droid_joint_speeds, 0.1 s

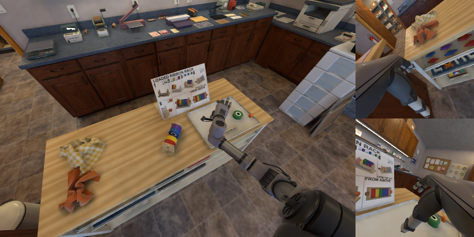R joints -5 34 90 -41 -60 103, 482 -613 144, 47 -45 -76, 19 -79 58, 92, tips 14 -7 124, 25 99 125, 5 100 125, -20 145 97, -44 122 86. L joints -35 50 127 19 -50 37, 352 400 64, 0 0 -100, -100 0 0, 96, tips 15 12 123, 26 -105 124, 5 -106 125, -16 -106 122, -40 -102 103. Torso joints 439. Base. Head -42 52. Camera 216 -50 786, 46 -41 -79, -67 -74 0

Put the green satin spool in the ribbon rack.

[-0.03, 0.18, -0.17, 0.26, -0.21, 0.66, 0.04, 0.000, 0.000, 0.000, 0.000, 0.000, 0.000, 0.000, 0.000, 0.000, 0.000, 0.000, 0.000, 0.000, 0.000, 0.000, 0.01, -0.01, 0.00, 0.00, -0.01, -0.01, 0.00, 0.000, 0.000, 0.000, 0.000, 0.000, 0.000, 0.000, 0.000, 0.000, 0.000, 0.000, 0.000, 0.000, 0.000, 0.000, 0.000, 0.000, 0.000, 0.00, 0.00, 0.00]
